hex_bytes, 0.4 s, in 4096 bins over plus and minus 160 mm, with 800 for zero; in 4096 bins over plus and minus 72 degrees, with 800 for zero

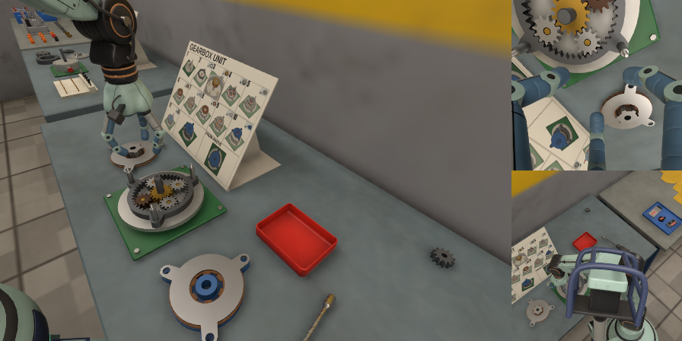R -251 331 502, 0 100 1, -93 -1 36, 63, tips 0 -40 146, 34 19 147, -34 20 146. Base. Camera 465, 2 62 78, 100 -3 0

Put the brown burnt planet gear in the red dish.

9CE54D8AB8008008008F0800800800800800800800800800800800800
